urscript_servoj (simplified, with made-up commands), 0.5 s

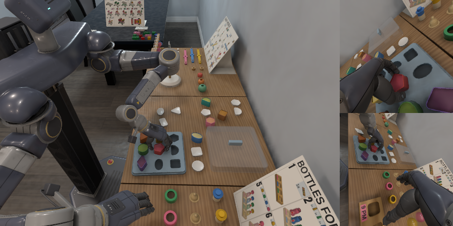R joints 85 80 -63 94 111 -93 -47, 400 -361 212, 0 0 -100, 50 86 0, 96, tips 15 -12 123, 21 106 124, 4 106 125, -13 107 122, -28 104 102. L joints 4 87 -110 111 49 -94 127, 384 -1 38, 1 0 -100, -97 -24 -1, 50, tips 15 -14 125, 24 -79 125, 6 -79 125, -10 -40 63, -22 -40 56. Torso joints 479. Camera 564 -514 759, -17 71 -68, 97 22 -2
right: servoj([1.4771, 1.4045, -1.0999, 1.6321, 1.9311, -1.6287, -0.8259])
right: rq_move(0)
right: set_thumb([0.015, -0.012, 0.123])
right: set_index([0.021, 0.106, 0.124])
right: set_middle([0.004, 0.106, 0.125])
right: set_ring([-0.013, 0.107, 0.122])
right: set_little([-0.028, 0.104, 0.102])
left: servoj([0.0756, 1.5267, -1.9240, 1.9377, 0.8584, -1.6417, 2.2092])
left: rq_move(122)
left: set_thumb([0.015, -0.014, 0.125])
left: set_index([0.024, -0.079, 0.125])
left: set_middle([0.006, -0.079, 0.125])
left: set_ring([-0.010, -0.040, 0.063])
left: set_little([-0.022, -0.040, 0.056])
set_torso([0.479])

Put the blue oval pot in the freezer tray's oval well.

left: servoj([0.0808, 1.5456, -1.8920, 1.9519, 0.8837, -1.6620, 2.1960])
left: set_ring([-0.010, -0.040, 0.066])
left: set_little([-0.022, -0.040, 0.060])
